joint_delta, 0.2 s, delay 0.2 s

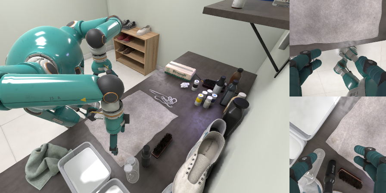R joints 55 123 -28 101 118 -83 -74, 421 -493 142, -2 -1 -100, 8 100 -1, 72, tips 0 -49 146, 12 39 147, -12 39 147. L joints 140 9 -70 81 -76 95 -46, 339 -203 158, 0 0 -100, -85 -52 0, 72, tips 0 49 146, 12 -40 147, -12 -40 147. Torso joints 319. Camera 493 -758 598, 6 73 -68, 100 -6 2

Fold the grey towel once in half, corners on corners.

R486491439516483579488477t500516500i500491500m500491500 L497332481379450458274477t500485500i500510500m500510500
